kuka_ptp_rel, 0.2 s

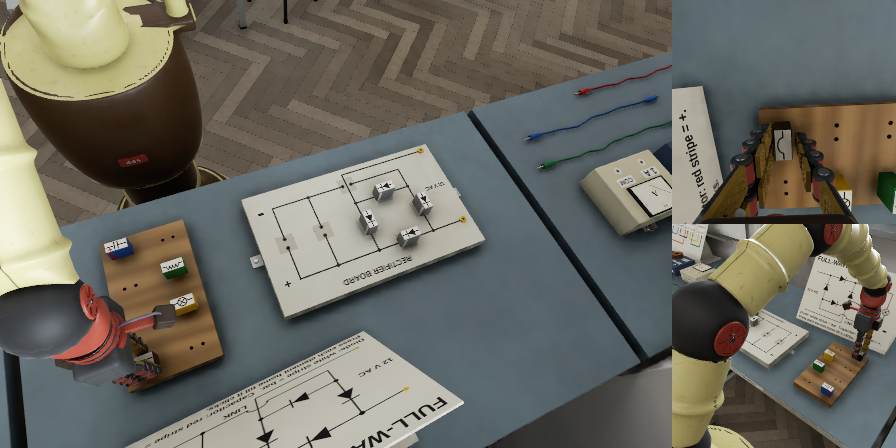R joints 1 31 25 75 0 50 86, 697 -15 55, -1 0 -100, -100 -4 1, 26. Torso joints 259. Camera 883 170 743, -40 24 -88, 35 93 9

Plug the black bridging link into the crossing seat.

PTP_REL {A1 -0.01, A2 0.11, A3 -0.03, A4 -0.10, A5 0.01, A6 0.05, A7 0.00}
GRIP(0.0)
